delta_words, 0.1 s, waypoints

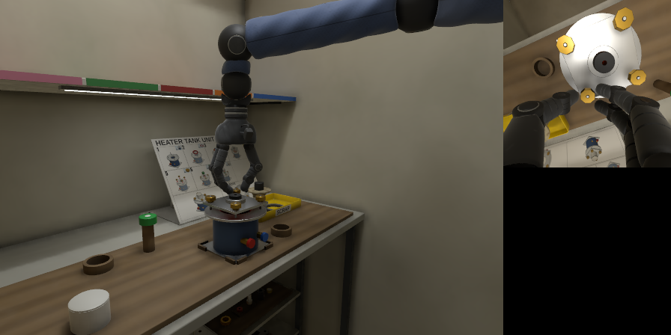R -41 184 780, -1 100 0, -92 -1 -39, 26, tips 0 -25 177, 15 23 178, -15 24 178. Base. Camera 344, 0 17 99, 100 -1 0

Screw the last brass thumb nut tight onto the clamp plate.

R left 1 down 1 away 1 ccw 34 close 1t500501500i500499500m500500500 B500500500
